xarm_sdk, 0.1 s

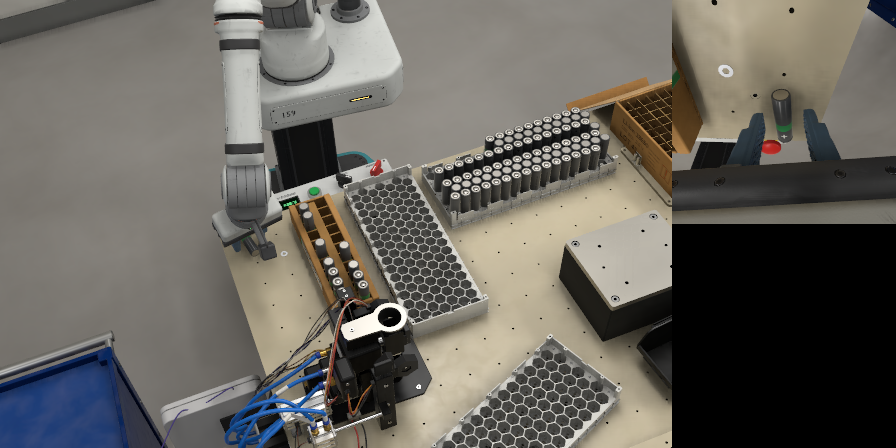R 515 -172 27, -33 -11 -94, 31 -95 0, 38. Camera 1484 -107 1144, -65 6 -76, 21 97 -9
arm.set_servo_cartesian([515.1, -172.1, 27.4, 179.9, 20.3, 17.9])
arm.set_gripper_position(293)

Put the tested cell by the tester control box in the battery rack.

arm.set_servo_cartesian([510.5, -174.3, 28.4, 180.0, 11.8, 17.9])
